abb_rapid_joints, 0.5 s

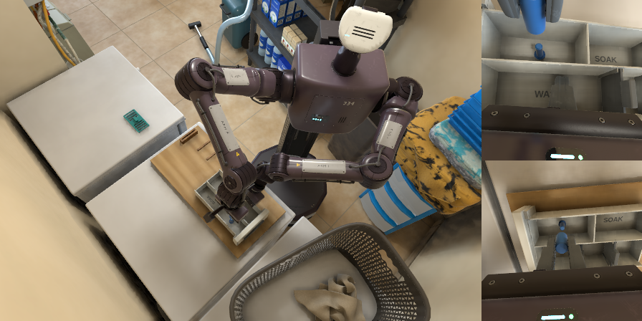R joints -36 134 26 109 -60 26 2, 461 -316 129, 0 1 -100, -67 -74 -1, 18. L joints 84 -19 -102 78 -49 -27 135, 399 -308 41, 35 -49 -80, -71 -69 11, 0. Torso joints 710. Base. Camera 755 -295 1149, -44 0 -90, -7 100 3
T_ROB_R: MoveAbsJ [-36.3,133.9,26.5,109.1,-60.2,26.0,1.9], vmax, fine, tool0;
T_ROB_R: g_MoveTo 17.9;
T_ROB_L: MoveAbsJ [84.3,-18.5,-102.2,77.7,-48.7,-26.8,134.6], vmax, fine, tool0;
T_ROB_L: g_MoveTo 0.0;
Set_torso [710.3];
Set_base [0.0,0.0,0.0];

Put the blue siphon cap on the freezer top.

T_ROB_R: MoveAbsJ [-35.2,134.3,26.6,108.6,-61.2,27.5,1.3], vmax, fine, tool0;
T_ROB_R: g_MoveTo 0.0;
T_ROB_L: MoveAbsJ [83.7,-18.9,-102.9,76.5,-48.3,-26.1,134.1], vmax, fine, tool0;
